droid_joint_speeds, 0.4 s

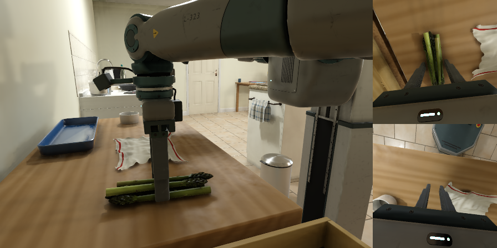R joints 98 29 -97 113 -85 85 -107, 530 -86 72, 0 -1 -100, -19 98 -1, 30. L joints 84 60 -87 111 87 -90 -123, 552 358 23, -1 0 -100, 11 -99 0, 63. Torso joints 677. Base. Camera 539 742 235, -10 -96 -24, -99 11 -2

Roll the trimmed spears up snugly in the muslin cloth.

[0.00, 0.00, 0.00, 0.00, 0.00, 0.00, 0.00, 0.77, -0.01, 0.00, 0.00, 0.00, -0.01, 0.00, 0.00, 0.51, 0.000, 0.000, 0.000, 0.000]
